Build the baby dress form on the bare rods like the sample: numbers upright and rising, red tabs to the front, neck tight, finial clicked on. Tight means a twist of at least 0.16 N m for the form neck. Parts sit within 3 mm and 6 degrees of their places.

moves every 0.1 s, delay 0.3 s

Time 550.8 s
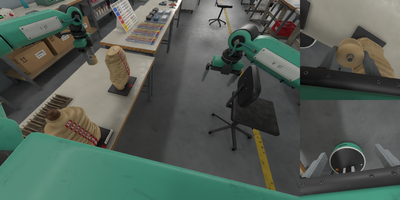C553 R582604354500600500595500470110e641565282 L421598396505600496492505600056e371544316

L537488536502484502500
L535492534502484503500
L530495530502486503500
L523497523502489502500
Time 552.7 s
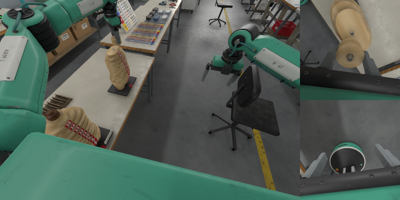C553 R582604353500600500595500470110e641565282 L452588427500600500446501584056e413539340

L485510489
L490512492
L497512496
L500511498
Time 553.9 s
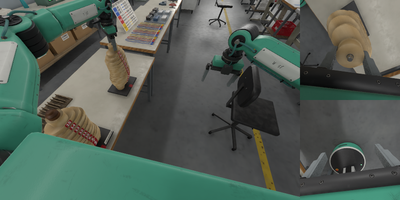C553 R582604354500600500595500470110e641565282 L445597422501600500448500585056e403542338

L499502498500554500500
L499502498500554501500
L499502498500554501500
L499502498499554501500
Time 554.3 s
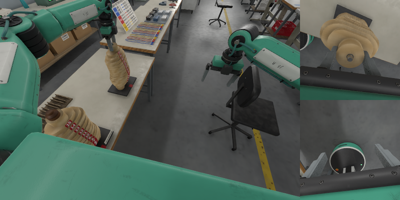C553 R582604354500600500595500470110e641565282 L445597422500600500520500598056e403543338

L499502498499553501500
L499502498499553501500e506501503
L499502498499553501500
L499502498499554501500
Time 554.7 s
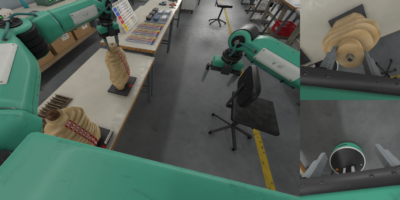C553 R582604354500600500595500470110e641565282 L445597422500600500583500555056e403544338

L499502498499554501500
L499502498499553501500
L499502499499553501500
L499502499499553500500
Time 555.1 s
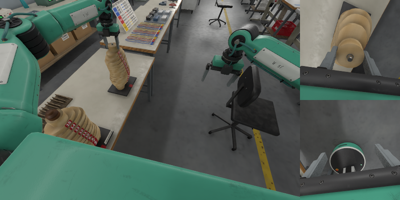C553 R582604354500600500595500470110e641565282 L445597422499600500598501481056e403544338

L499502499500554500500
L499502499500554500500
L500502499500555500500
L500502499500554500500e504500502
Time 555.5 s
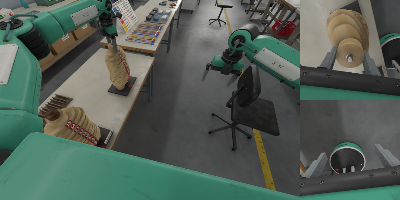C553 R582604354500600500595500470110e641565282 L445597422499600500557501418056e403545338

L500502499499554501500
L500502499499554501500
L500502499499553500500
L500502498499553500500
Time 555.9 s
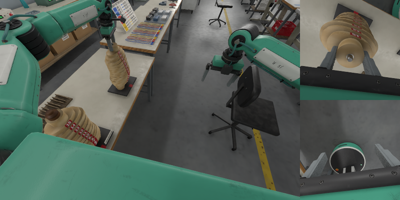C553 R582604354500600500595500470110e641565282 L445597422500600501483501402056e402545338

L500502498499554500500
L500502498499554501500
L500502498499554501500
L500502498499550501500
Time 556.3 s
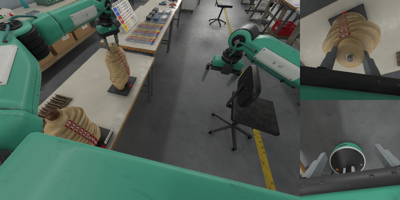C553 R582604354500600500595500470110e641565282 L445597423500600501419501442056e402545338

L500502498500532500500
hold
hold
hold
